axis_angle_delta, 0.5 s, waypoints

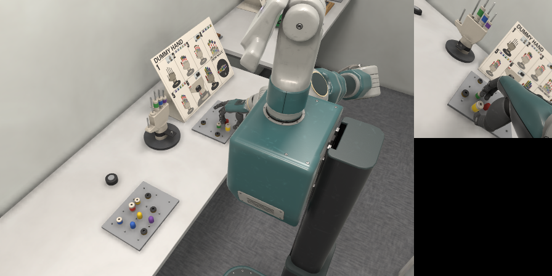R 366 -430 818, 17 0 -99, 99 1 17, 37, tips 15 23 124, 21 75 126, 4 75 125, -16 134 108, -35 118 92. Base. Camera -84 523 1809, 35 -60 -71, -86 -50 0

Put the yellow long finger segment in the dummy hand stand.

position: -0.2 0.0 -1.4; gripper: 3.8; thumb: 0.0 0.1 0.0; ring: 0.0 0.0 0.0; little: 0.0 0.0 0.0
base: 0.0 0.0 0.0
